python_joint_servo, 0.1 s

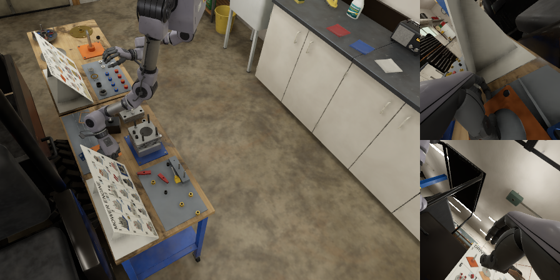R joints -7 -1 77 121 -64 -132, 412 -1 217, 64 69 -33, 11 34 93, 30, tips 15 24 125, 22 69 125, 5 70 125, -13 69 122, -33 70 109. L joints 2 10 50 -12 -82 146, 243 456 -5, 1 0 -100, 81 -59 0, 18, tips 15 -21 108, 23 -65 109, 5 -43 74, -11 -40 66, -27 -38 60. Torso joints 721. Base. Camera -319 1189 1256, 6 -62 -78, -97 -20 9
right.servo_j([-0.128, -0.017, 1.348, 2.118, -1.113, -2.310])
right.gripper.move(0.030)
right.move_thumb(0.015, 0.024, 0.125)
right.move_index(0.022, 0.069, 0.125)
right.move_middle(0.005, 0.070, 0.125)
right.move_ring(-0.013, 0.069, 0.122)
right.move_little(-0.033, 0.070, 0.109)
left.servo_j([0.041, 0.178, 0.872, -0.215, -1.429, 2.548])
left.gripper.move(0.018)
left.move_thumb(0.015, -0.021, 0.108)
left.move_index(0.023, -0.065, 0.109)
left.move_middle(0.005, -0.043, 0.074)
left.move_ring(-0.011, -0.040, 0.066)
left.move_little(-0.027, -0.038, 0.060)
torso.move(0.721)
base.move(0.000, 0.000, 0.000)

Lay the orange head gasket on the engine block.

right.servo_j([-0.128, -0.016, 1.350, 2.118, -1.113, -2.309])
right.move_index(0.022, 0.069, 0.126)
right.move_middle(0.005, 0.069, 0.126)
right.move_ring(-0.013, 0.070, 0.122)
left.servo_j([0.044, 0.175, 0.863, -0.214, -1.425, 2.547])
left.gripper.move(0.017)
left.move_thumb(0.015, -0.022, 0.108)
left.move_index(0.023, -0.064, 0.109)
left.move_middle(0.005, -0.043, 0.073)
left.move_little(-0.027, -0.038, 0.059)
